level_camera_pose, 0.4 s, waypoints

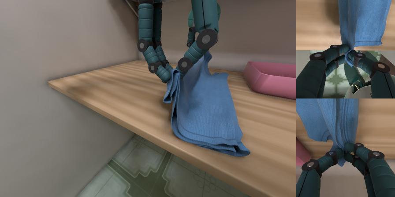R 205 37 440, 30 88 37, -84 6 54, 0, tips 0 -13 146, 12 5 146, -12 3 147. L 34 42 157, 6 100 -4, 84 -8 -54, 0, tips 0 12 145, 12 -2 147, -12 -2 145. Base. Head -3 30. Camera 947, 0 50 87, 100 0 0
R551509360530588537416506554000t500500500i500500500m500500500 L509510289506600496584492446000t500500500i500500500m500500500 B500500500 E500500

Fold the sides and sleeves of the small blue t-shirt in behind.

R548512362530590532416509554000t500516493i500490496m500488494 L506514291509599494583490446000t500487494i500511495m500507497 E503498
